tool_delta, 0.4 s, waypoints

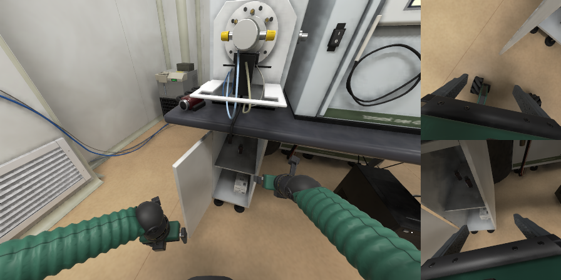R 252 475 391, 11 71 70, 99 1 -17, 110. L -156 610 219, -1 99 16, 100 0 9, 110. Base. Head 0 34. Camera 637, 0 57 82, 100 0 0

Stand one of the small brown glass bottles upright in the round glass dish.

R500500500500500500500 L500500500 B541497517
